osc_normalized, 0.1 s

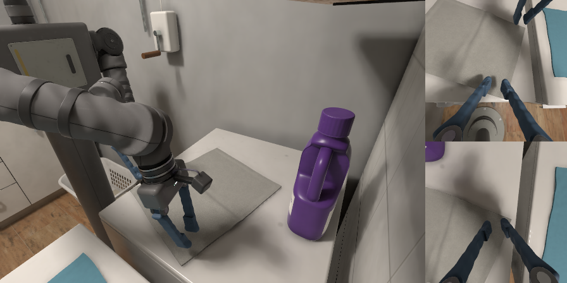R 728 -102 903, 22 6 -97, 24 -97 0, 23. L 493 -15 912, 55 -12 -83, -12 -99 6, 24. Camera 948 -305 1303, -50 70 -51, 83 56 -3

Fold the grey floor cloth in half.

[-0.020, 0.010, 0.001, 0.001, -0.001, -0.042, 0.63, 0.002, 0.018, 0.006, 0.060, -0.035, -0.042, 0.62]
